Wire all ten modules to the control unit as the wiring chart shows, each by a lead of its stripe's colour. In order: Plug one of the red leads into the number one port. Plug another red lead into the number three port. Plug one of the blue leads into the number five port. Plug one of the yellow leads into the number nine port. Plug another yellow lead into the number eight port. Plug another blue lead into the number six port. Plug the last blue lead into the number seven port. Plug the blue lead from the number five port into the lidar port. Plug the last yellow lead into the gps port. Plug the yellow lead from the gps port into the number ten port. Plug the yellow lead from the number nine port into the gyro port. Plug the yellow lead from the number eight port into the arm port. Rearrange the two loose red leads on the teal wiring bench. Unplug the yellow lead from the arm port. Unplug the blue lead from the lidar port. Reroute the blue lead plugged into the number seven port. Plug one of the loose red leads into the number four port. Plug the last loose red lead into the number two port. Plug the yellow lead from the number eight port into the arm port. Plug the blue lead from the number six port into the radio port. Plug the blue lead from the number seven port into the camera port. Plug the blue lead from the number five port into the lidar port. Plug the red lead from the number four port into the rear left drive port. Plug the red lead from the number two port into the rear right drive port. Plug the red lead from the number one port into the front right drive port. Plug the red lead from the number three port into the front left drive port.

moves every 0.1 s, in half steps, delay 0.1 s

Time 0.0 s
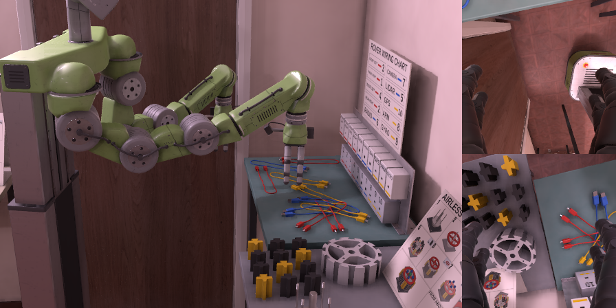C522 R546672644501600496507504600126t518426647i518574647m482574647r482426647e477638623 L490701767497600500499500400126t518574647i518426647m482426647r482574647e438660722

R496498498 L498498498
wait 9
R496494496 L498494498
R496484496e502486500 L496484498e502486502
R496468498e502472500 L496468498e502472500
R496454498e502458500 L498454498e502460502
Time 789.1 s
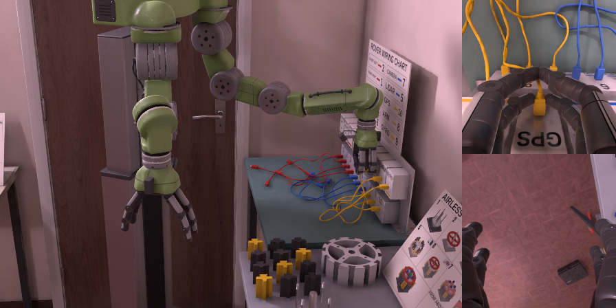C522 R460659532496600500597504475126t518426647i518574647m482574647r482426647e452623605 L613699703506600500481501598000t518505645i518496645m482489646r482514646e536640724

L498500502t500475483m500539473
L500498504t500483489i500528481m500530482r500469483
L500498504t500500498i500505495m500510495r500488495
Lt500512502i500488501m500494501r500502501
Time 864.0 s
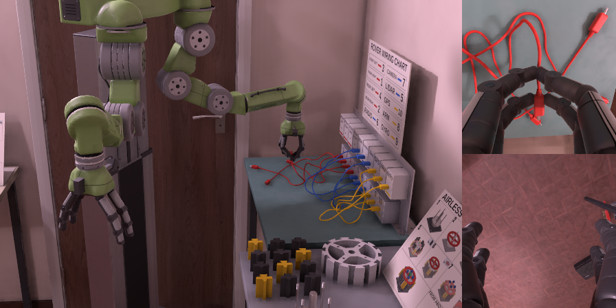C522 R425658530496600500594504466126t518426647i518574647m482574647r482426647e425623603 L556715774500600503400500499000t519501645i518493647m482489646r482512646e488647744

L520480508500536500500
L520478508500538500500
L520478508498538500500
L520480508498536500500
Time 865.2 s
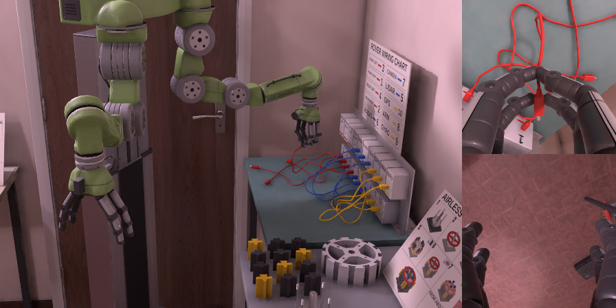C522 R425658530496600500594504466126t518426647i518574647m482574647r482426647e425623603 L573703780501600502432499573000t519501645i518493647m482489646r482512646e503643749

L528490503502536502500
L528490503502536504500
L528492503502538504500
L530490503502538502500
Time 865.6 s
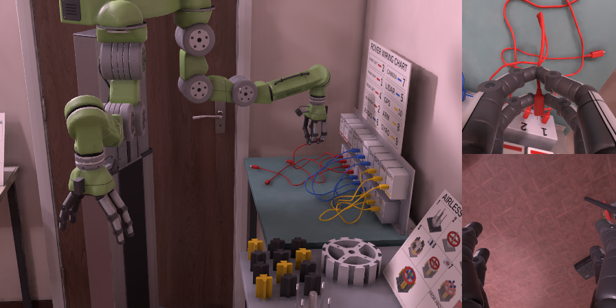C522 R425658530496600500594504466126t518426647i518574647m482574647r482426647e425623603 L581701781498600504454496589000t519501645i518493647m482489646r482512646e510641751

L532490503502536502500
L534490505502534502500
L540494505502528502500
L542498505502522500500
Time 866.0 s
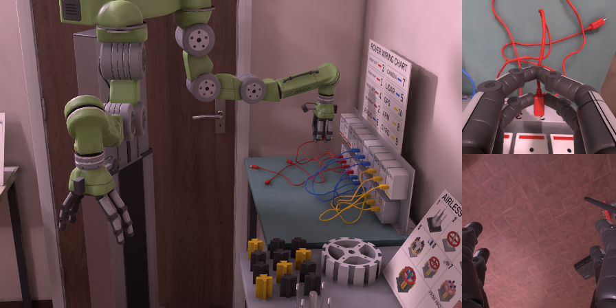C522 R425658530496600500594504466126t518426647i518574647m482574647r482426647e425623603 L590699782497600505477494597000t519501645i518493647m482489646r482512646e518639752

L536498505502512498500
L526500504
L520500504
L516500504
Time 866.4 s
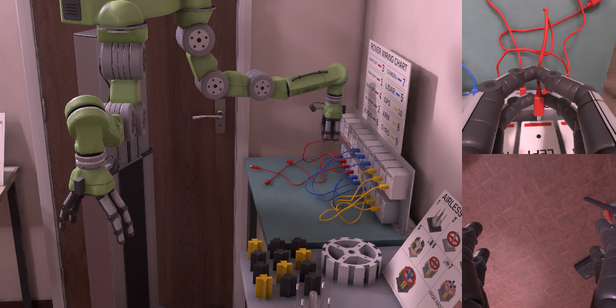C522 R425658530496600500594504466126t518426647i518574647m482574647r482426647e425623603 L596700782498600506483493598000t519501645i518493647m482489646r482512646e523637753

L512500502
L508500500
L504500502
L502500502
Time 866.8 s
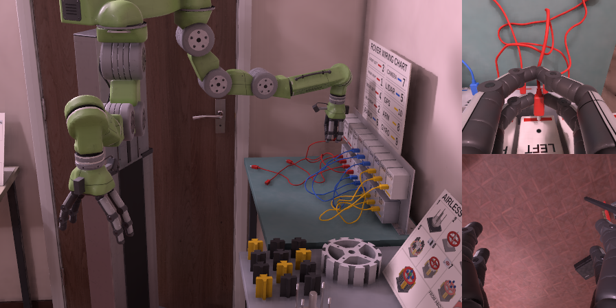C522 R425658530496600500594504466126t518426647i518574647m482574647r482426647e425623603 L599700783498600506483493598000t519501645i518493647m482489646r482512646e526635753

L500498502
Le506508502
hold
hold
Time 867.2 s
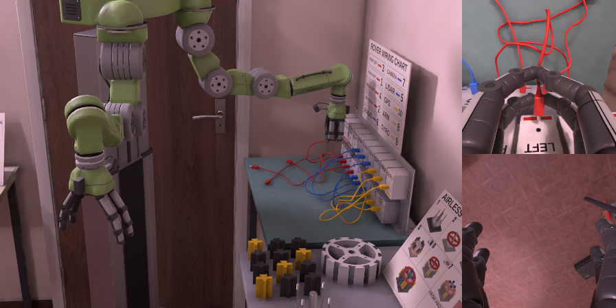C522 R425658530496600500594504466126t518426647i518574647m482574647r482426647e425623603 L599700783498600506482493598000t519501645i518493647m482489646r482512646e526636753

hold
hold
L498498500
hold
hold
L498498500
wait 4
L500498500500502502500
hold
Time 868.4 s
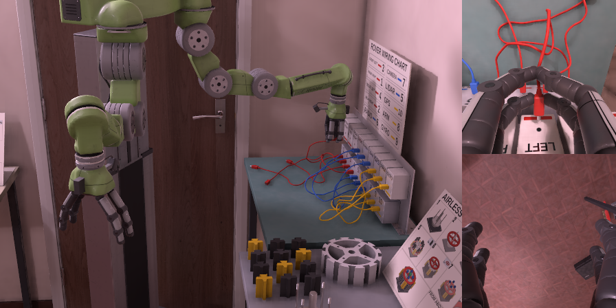C522 R425658530496600500594504466126t518426647i518574647m482574647r482426647e425623603 L599700783498600506483493598000t519501645i518493647m482489646r482512646e527635753

L504498500498500504500
L506498502498498508500
L510494502500498510500
L510494502500498510500
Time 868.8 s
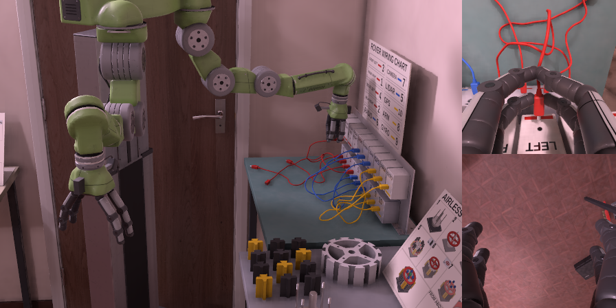C522 R425658530496600500594504466126t518426647i518574647m482574647r482426647e425623603 L600700783493600506483493598000t519501645i518493647m482489646r482512646e531631754

L510494502500500508500
L508496500498500506500
L504496500
L502496500
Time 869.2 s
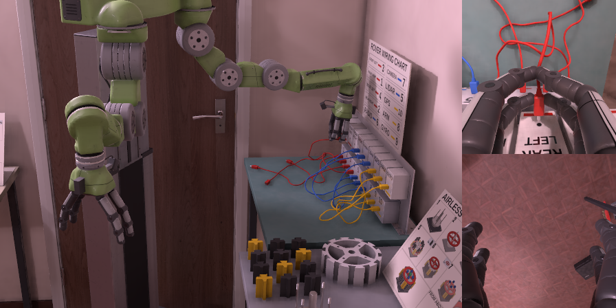C522 R425658530496600500594504466126t518426647i518574647m482574647r482426647e425623603 L602699783487599505483493598000t519501645i518493647m482489646r482512646e536627755

hold
hold
hold
L500500502
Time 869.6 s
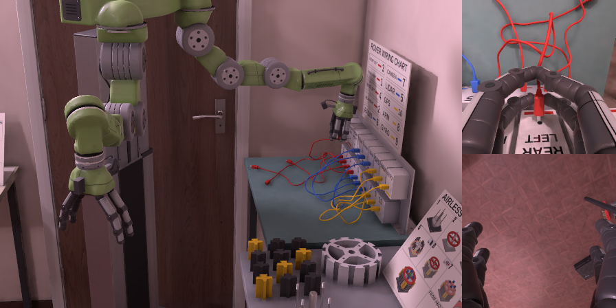C522 R425658530496600500594504466126t518426647i518574647m482574647r482426647e425623603 L603699783488599505483493598000t519501645i518493647m482489646r482512646e537626755

hold
L502498502500498500500
L504500502
L506498502
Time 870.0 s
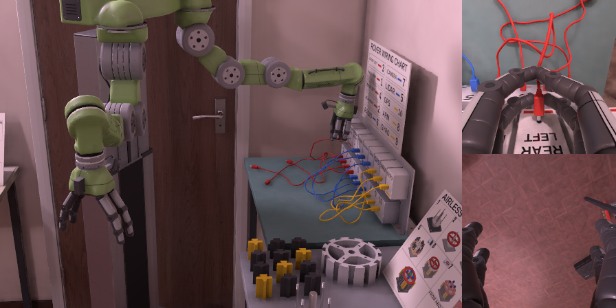C522 R425658530496600500594504466126t518426647i518574647m482574647r482426647e425623603 L604699783487599505482493598000t519501645i518493647m482489646r482512646e538626756

L506498502
hold
hold
hold
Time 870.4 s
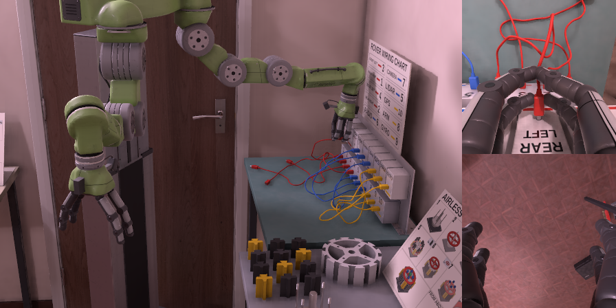C522 R425658530496600500594504466126t518426647i518574647m482574647r482426647e425623603 L605699783487599505482493598000t519501645i518493647m482489646r482512646e539625756

L502498500
L506496502
L508496502502500496500
L508496502502500494500
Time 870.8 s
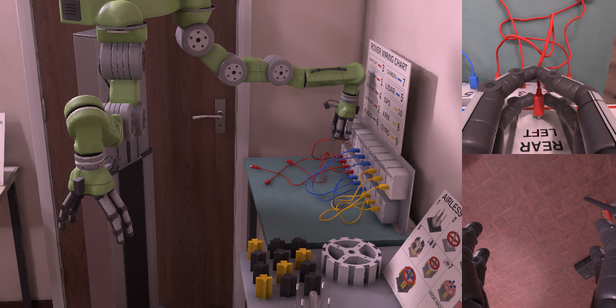C522 R425658530496600500594504466126t518426647i518574647m482574647r482426647e425623603 L605699783488599505482492598000t519501645i518493647m482489646r482512646e539624756

L508498502500500494500
L510496502500500492500
L512496502500500492500
L514496502500500492500
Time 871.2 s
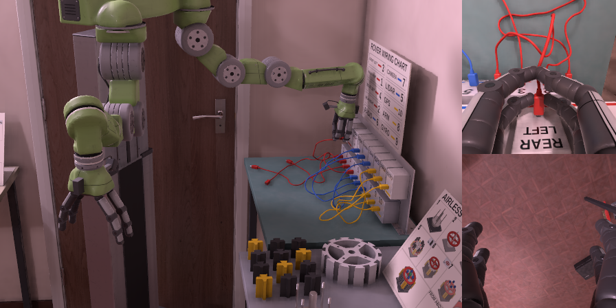C522 R425658530496600500594504466126t518426647i518574647m482574647r482426647e425623603 L606699783492599506482493598000t519501645i518493647m482489646r482512646e538626756

L512496504
L512496502
hold
hold
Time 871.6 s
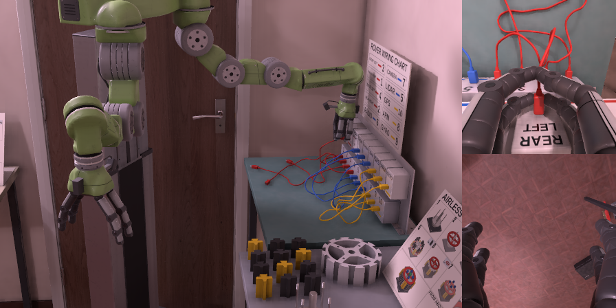C522 R424659530496600500594504466126t518426647i518574647m482574647r482426647e425623603 L607699783493600506482493598000t519500645i518494647m482489646r482512646e538626756

hold
hold
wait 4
L510496502
L508496502
